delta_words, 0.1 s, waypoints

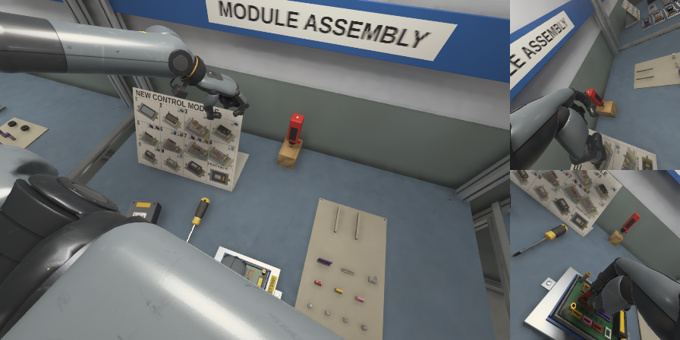R -71 695 115, 1 100 5, 35 -5 93, 0, tips 16 41 124, 24 54 125, 6 55 124, -14 42 57. L -76 426 471, 0 100 0, -93 0 -36, 16, tips 18 -24 108, 26 -69 109, 6 -44 75, -13 -40 67. Base. Head 29 56. Camera 1620, 0 83 56, 100 0 0

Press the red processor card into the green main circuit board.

R right 1 down 11 near 1 tipaway 0t503519493i499489496m500493497r500499500 L down 1 open 1t500500500i500501500m500500500r500500499 B500500500 E499500
